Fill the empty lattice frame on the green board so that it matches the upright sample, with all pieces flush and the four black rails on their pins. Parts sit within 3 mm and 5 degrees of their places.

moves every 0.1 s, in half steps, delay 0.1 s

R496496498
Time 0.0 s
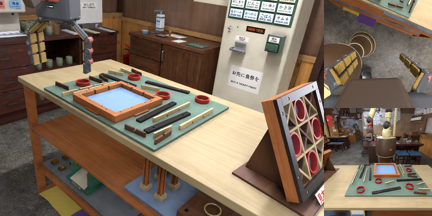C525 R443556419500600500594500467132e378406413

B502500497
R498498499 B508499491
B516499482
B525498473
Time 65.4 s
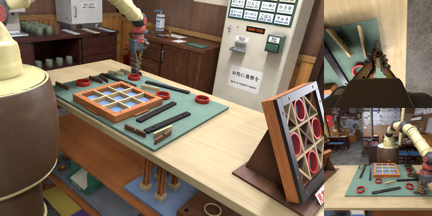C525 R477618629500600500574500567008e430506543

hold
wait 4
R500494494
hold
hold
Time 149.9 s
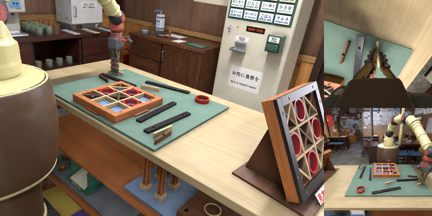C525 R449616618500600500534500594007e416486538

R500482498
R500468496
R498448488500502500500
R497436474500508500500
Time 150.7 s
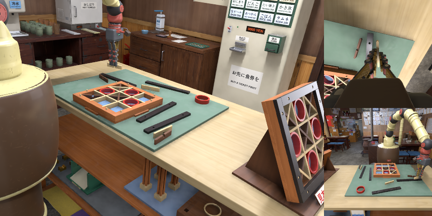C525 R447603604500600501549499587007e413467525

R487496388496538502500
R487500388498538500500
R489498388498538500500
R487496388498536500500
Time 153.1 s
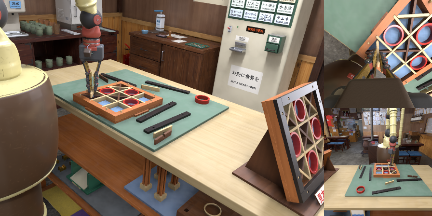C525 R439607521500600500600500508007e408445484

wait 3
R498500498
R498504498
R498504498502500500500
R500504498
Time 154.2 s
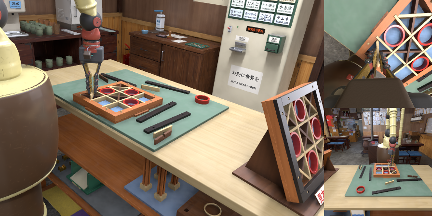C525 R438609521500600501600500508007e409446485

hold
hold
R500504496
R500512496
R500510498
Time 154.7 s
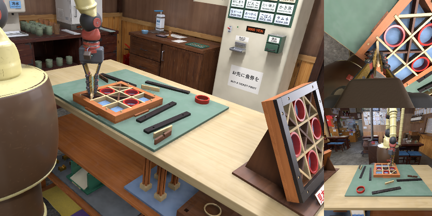C525 R438611521500600501600500508007e410447486

R500504498
hold
hold
R500500498500500500515
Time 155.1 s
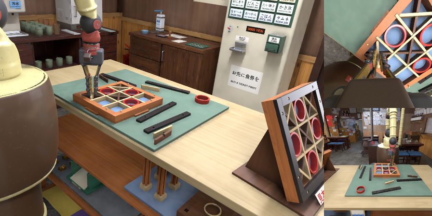C525 R438611521500600501600500508007e410447486

R500500498500500500510
hold
hold
hold
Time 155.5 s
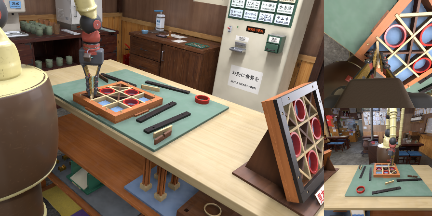C525 R438611521500600501600500508009e410447486

hold
hold
hold
hold
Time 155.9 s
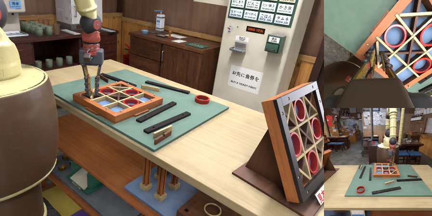C525 R438611521500600501600500508018e410447486

hold
R500488498
R500478498
R500464498
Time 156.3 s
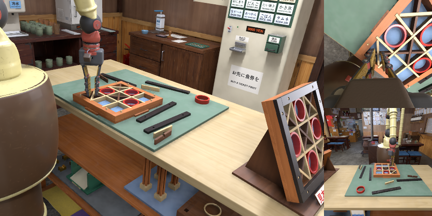C525 R438610521500600501600500508018e409446485

R498462496500500500483
R500476498498500500500
R500496498
hold
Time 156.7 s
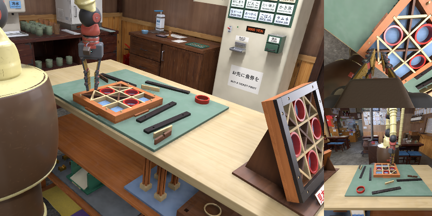C525 R438605521500600500600499508017e407444483

R500502498
hold
hold
R500498498
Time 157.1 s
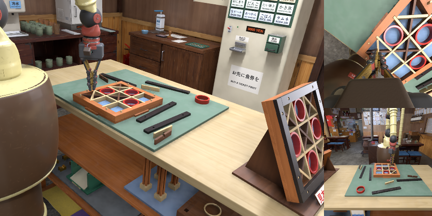C525 R438606521500600500600500508000e407444483

hold
hold
hold
R500500498
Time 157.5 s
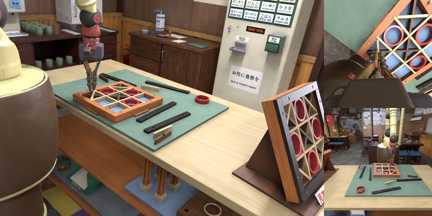C525 R438606521500600500600500508000e407444484

R500502498
R500506498
R500510498
R500514496
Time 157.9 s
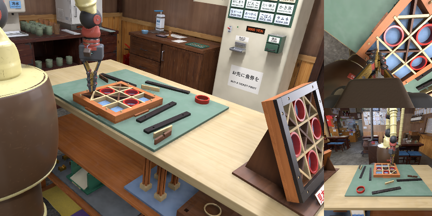C525 R438608521500600500600500508000e408445485

R500514496
R498512496502500500500
R498510498
R500508498
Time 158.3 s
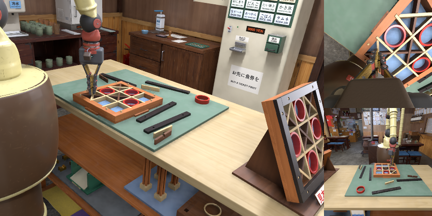C525 R438611521500600501600500508000e410447486

R502506500
R500504498
R500502498
hold
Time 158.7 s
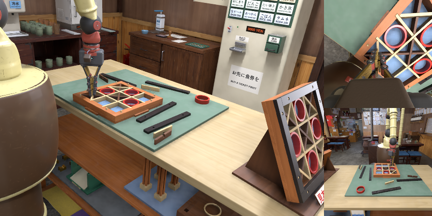C525 R438612521500600501600500508000e411448487

hold
R500492496
R500480496
R500466498
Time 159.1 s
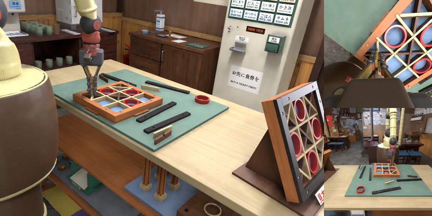C525 R438611521500600501600500508000e410447486

R500458498
R498464496
R500476498
R500488500
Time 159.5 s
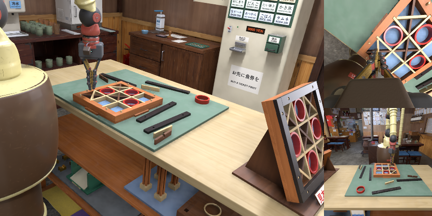C525 R438604521500600501600499508000e406443482

hold
hold
R500498496
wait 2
R500496510500496500522
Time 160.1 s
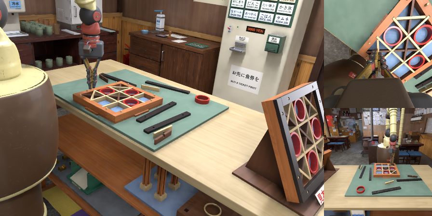C525 R438604521500600501600500508000e406443482

R499498526500492500500
R501498550500488500500
R498498568500484500500
R498498588500480500500
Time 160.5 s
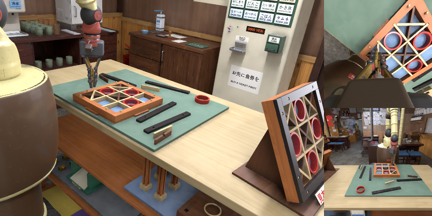C525 R438604529500600501599500514001e407445488

R497498598502476502500
R499498604502476502500
R499498606502476500500
R499498606502474500500
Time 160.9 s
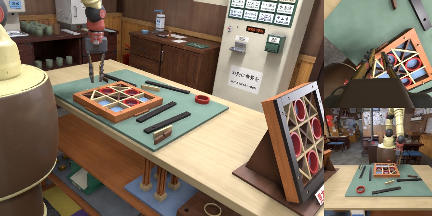C525 R437604550500600500595500530022e408450500

R497500606502474500500
R497498606502474500500
R497498604502476500500
R499500598504478500500
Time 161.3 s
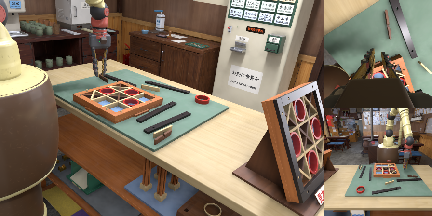C525 R437605572500600499588500548022e408457512

R500506586504480500500
R500516564502484500500
R499526544502488500500
R499526522
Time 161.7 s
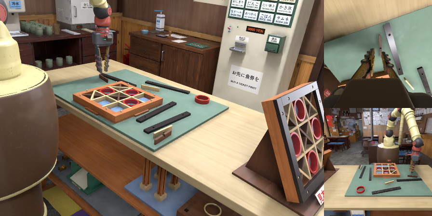C525 R436607589500600499581500559022e408464522

R500520506502498500500
R500508498
R500504496
hold
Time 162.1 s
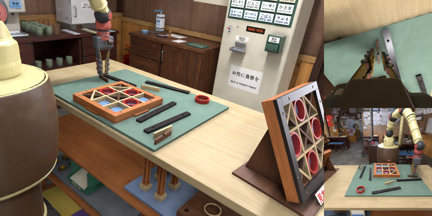C525 R436612592500600500580500560022e409467524

hold
hold
R500500496502498500500
R500506496
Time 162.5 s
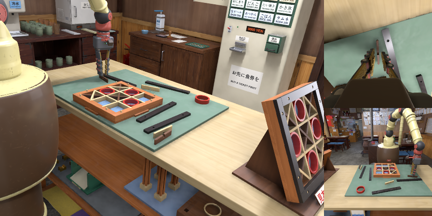C525 R436612592500600501579500561022e409467524

R500512494
R502516496
R502516498
R500514498
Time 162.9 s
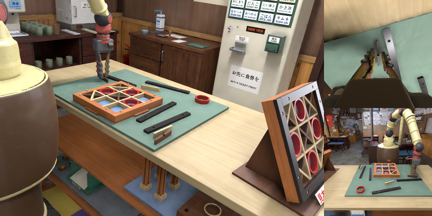C525 R436616591500600501579500561022e410469525

R500508498
R500504496
Re500520502
hold
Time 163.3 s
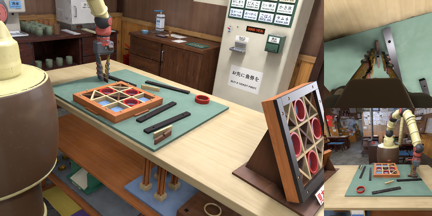C525 R436618591500600501579500561022e410470525

hold
R500496498500498500478
R500496498
R500496498500500500500
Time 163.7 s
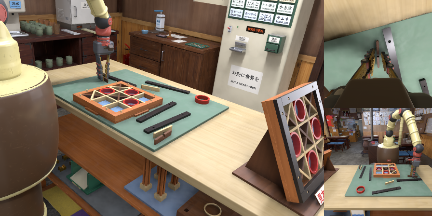C525 R437618591500600501579500562022e410471525

hold
hold
hold
hold
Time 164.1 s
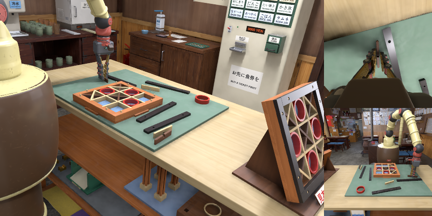C525 R436618591500600501579500561008e410471525

hold
hold
hold
hold
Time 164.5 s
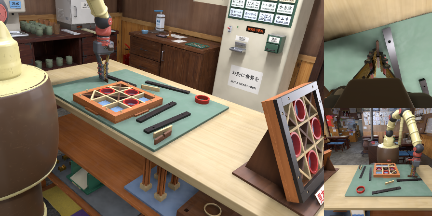C525 R437618591500600501579500561007e410471525

hold
R500484496
R500468496
R502444488500502500500
R507432472500504500500
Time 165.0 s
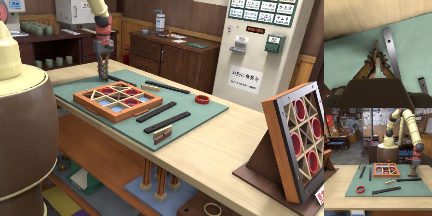C525 R437614591500600501579500561007e409467522

R518440440500510500500
R528462409498516502500
R533484393498518502500
R535492391500518500500
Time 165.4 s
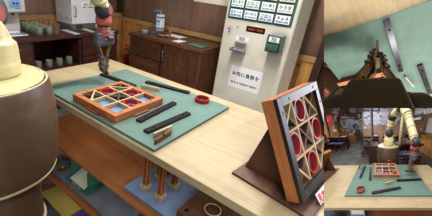C525 R442604575499600501585500553007e410457511

R533498389498518500500
R535498389498520500500
R535498389498520500500
R535498389498518498500
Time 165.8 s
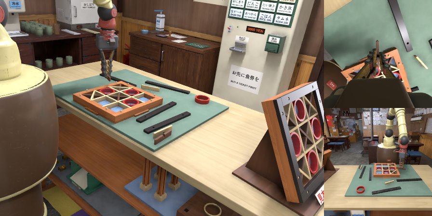C525 R448604555499600501590500543007e413451499

R533498389498518498500
R533498389498520500500
R535496389498520500500
R535498389498518500500
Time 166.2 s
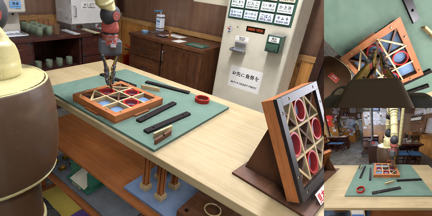C525 R456604532499600502596500530007e416448487

R535498389498518498500
R535498391498518498500
R533498397498518498500
R529500405498516500500
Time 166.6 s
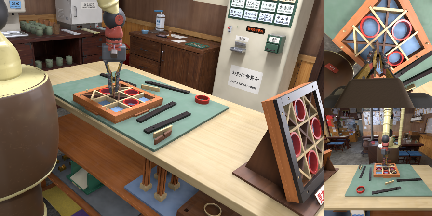C525 R463604510500600502599500517007e419445476

R522506423496514500500
R520512445496510498500
R511518470
R502518488
